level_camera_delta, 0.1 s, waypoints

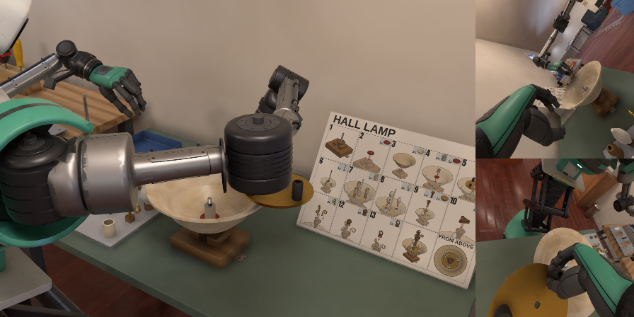R 37 564 945, 17 98 3, -97 17 -15, 14, tips 15 33 124, 24 60 125, 6 64 125, -10 43 56, -22 42 51. L -254 514 1204, 57 82 -8, -62 50 60, 37, tips 15 -21 124, 24 -73 125, 6 -73 125, -10 -40 66, -21 -39 59. Base. Camera 1504, 1 47 88, 100 -1 0

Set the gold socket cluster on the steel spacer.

R430510510500441500487t502523490i498490497m500489495r500500500l501499501 L500501499499500501501t500500500i500499500m500501500r500500499l500500500 B500500500
